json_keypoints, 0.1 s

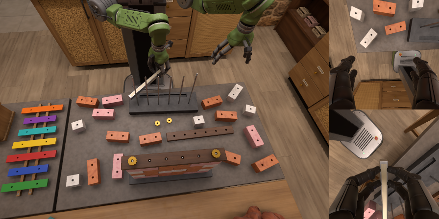R 313 83 103, 1 0 -100, 70 72 1, 11, tips 18 -14 145, 18 14 145, -18 13 146, -18 -14 146. L 349 399 219, 0 0 -100, 0 -100 0, 126, tips 18 74 147, 18 -74 147, -18 -74 147, -18 74 147. Base. Camera 899 64 782, -48 5 -88, 5 100 2
{"right": {"points": [311.0, 83.5, 223.0, 301.8, 71.9, 102.9, 323.5, 94.4, 103.1], "thumb": [18.5, -13.7, 145.3], "index": [18.4, 13.5, 145.4], "middle": [-18.4, 13.3, 145.5], "ring": [-18.4, -14.0, 145.9]}, "left": {"points": [349.3, 399.2, 338.6, 349.1, 326.1, 218.5, 349.2, 472.2, 218.6], "thumb": [18.4, 74.0, 146.6], "index": [18.4, -74.1, 146.5], "middle": [-18.4, -74.1, 146.5], "ring": [-18.4, 74.1, 146.5]}, "base": [0.0, 0.0, 0.000]}

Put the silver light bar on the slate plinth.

{"right": {"points": [326.0, 108.9, 215.6, 322.0, 103.6, 95.3, 338.1, 115.5, 95.9], "thumb": [18.4, 11.7, 130.8], "index": [18.4, -24.0, 122.0], "middle": [-18.4, -24.1, 122.0], "ring": [-18.4, 24.7, 121.4]}, "left": {"points": [349.2, 399.2, 338.6, 348.9, 326.0, 218.7, 349.0, 472.1, 218.5]}, "base": [0.0, 0.1, 0.000]}
